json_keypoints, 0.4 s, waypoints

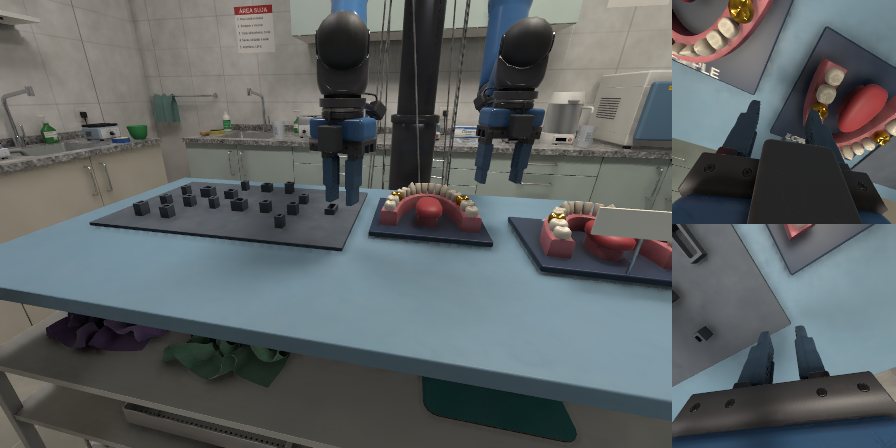R 659 -110 996, 1 0 -100, 33 94 1, 29. L 502 164 1006, -1 0 -100, 25 -97 0, 57. Base. Camera 1148 -5 1151, -90 -21 -38, -23 97 0
{"right": {"points": [658.8, -110.8, 1116.2, 651.4, -133.4, 996.1, 667.5, -87.3, 996.3]}, "left": {"points": [502.5, 164.3, 1126.1, 511.5, 126.3, 1006.2, 492.3, 201.2, 1006.0]}, "base": [0.0, 0.0, 0.000]}

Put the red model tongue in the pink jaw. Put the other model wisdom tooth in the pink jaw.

{"done": true}
